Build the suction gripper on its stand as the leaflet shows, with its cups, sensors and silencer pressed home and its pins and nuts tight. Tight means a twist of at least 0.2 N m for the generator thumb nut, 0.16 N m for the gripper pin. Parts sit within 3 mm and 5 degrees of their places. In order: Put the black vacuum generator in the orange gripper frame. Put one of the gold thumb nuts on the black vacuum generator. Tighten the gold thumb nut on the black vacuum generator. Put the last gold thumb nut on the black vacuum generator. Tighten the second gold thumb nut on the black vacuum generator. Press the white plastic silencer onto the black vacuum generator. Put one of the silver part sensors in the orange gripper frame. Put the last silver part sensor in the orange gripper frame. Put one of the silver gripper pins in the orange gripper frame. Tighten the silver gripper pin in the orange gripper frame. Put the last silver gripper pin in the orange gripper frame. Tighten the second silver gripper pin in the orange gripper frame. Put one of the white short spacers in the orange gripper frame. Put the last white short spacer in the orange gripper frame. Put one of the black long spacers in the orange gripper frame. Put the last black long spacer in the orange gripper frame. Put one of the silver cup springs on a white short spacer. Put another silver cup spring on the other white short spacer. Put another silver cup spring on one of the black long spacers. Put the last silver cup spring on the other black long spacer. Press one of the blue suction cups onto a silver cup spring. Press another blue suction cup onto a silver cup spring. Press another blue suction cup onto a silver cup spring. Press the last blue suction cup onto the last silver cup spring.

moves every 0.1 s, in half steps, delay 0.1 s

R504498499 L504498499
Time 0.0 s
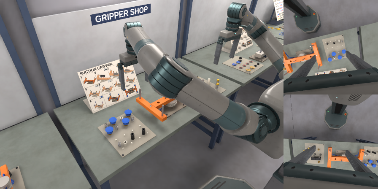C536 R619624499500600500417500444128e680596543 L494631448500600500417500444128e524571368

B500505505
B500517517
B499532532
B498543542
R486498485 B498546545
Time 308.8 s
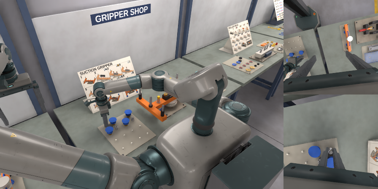C536 R444715463500600500466500594019e528642475 L385631391500600500418500443128e416571312

R516396503
R529386509
R548384515
R565386522e551430531
R581396527
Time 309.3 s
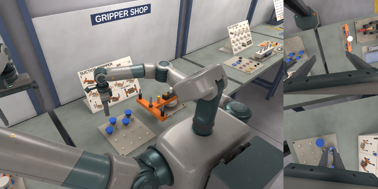C536 R449692465500600500466500594019e532629479 L385631391500600500418500443128e416571312

R589408534
R601424538
R609438540
R619452541
R625464541
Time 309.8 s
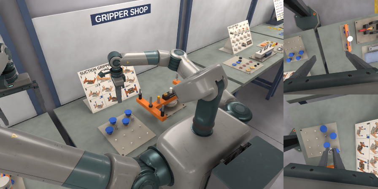C536 R472673474499600500465500594019e556616491 L385631391500600500418500443128e416572312

R631478542
R633486542
R632494546
R628496547
R627498549
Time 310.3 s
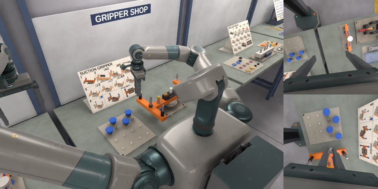C536 R498670483499600500466500594019e578616498 L385631391500600500418500443128e416572312

R627494549e622508512
R629492549e623506506
R627490549e622506497
R628492547e619512493
R628494547e618514487
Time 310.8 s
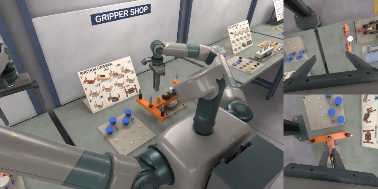C536 R526669494499600500466500594019e606618500 L385631391500600500418500443128e416571311

R628494545
R626494545
R628494545
R628496545
R628498545
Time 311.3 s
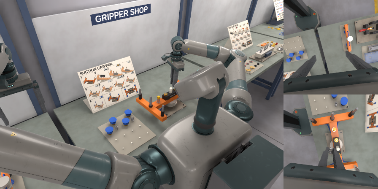C536 R554667504499600499466500594019e633621495 L385631391500600500418500443128e416571311

R628500545
R624502543
R623504540
R621512540
R621522542
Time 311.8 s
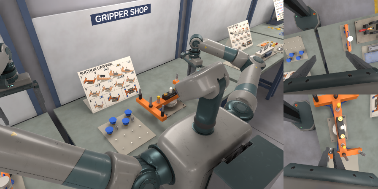C536 R582668514500600499466500594019e655626485 L385631391500600500418500443128e416571312

R607534539
R590542532
R557540520
R531534510
R512520502
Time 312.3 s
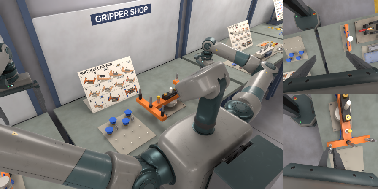C536 R602677522500600499466501594019e669631475 L385631391500600500418500443128e416571312

hold
hold
hold
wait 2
R499498496
R497498495
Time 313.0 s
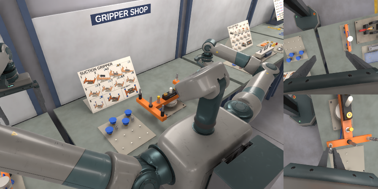C536 R602678522500600500466500594019e670632475 L385631391500600500418500443128e416571312

hold
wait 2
R500500498
R499502496
R499504496
R501508496
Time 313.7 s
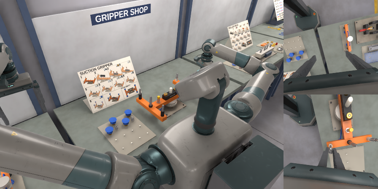C536 R602679521500600500466500594019e670632475 L385631391500600500418500443128e416571312

R500512498
R500514498
R500510498
hold
hold
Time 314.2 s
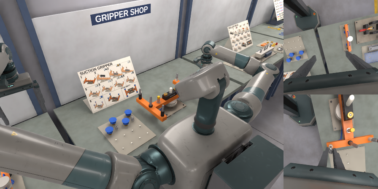C536 R602681521500600499466501594019e670632474 L385631391500600500418500443128e416571312

hold
R501510496
R501522496
R501534496
R500538498
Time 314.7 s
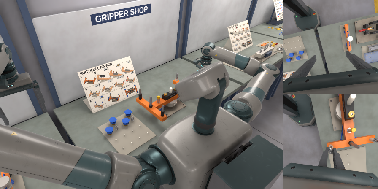C536 R602684521500600500466501594019e671633474 L385631391500600500418500443128e416571312

R498532498
R498522498
R498510498
R499504496500500500525
hold
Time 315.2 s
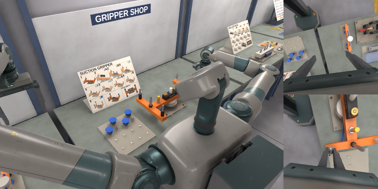C536 R602690521500600500466501594019e671634474 L385631391500600500418500443128e416571312

hold
hold
R502494498
R502474500
R500452498502498500500
R485430491500492500500e484480511
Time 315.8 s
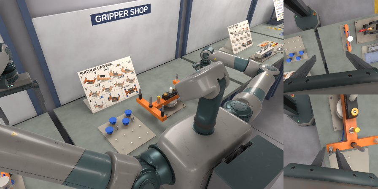C536 R602689521500600499466501594044e671634474 L385631391500600500418500443128e416571312

R467424482500486500503
R437436468500480500500
R410456456500478500500
R391474448500478500495
R384484447500478500494e424478551
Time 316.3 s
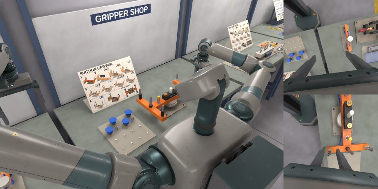C536 R589675516500600500454500589046e662629481 L385631391500600500418500443128e416571312

R384488447500478500500
R384488445498478500500
R386490445498480502500
R386490445500480502500
R386492445500478502503e400480539
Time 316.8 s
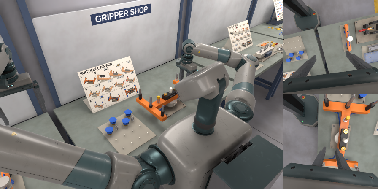C536 R563673504501600500440501580041e642625492 L385631391500600500418500443128e416571312

R386492445500478502497
R388492445500478500500
R389494442500480500500
R387498441500480502500
R382500442500478502500e377488517
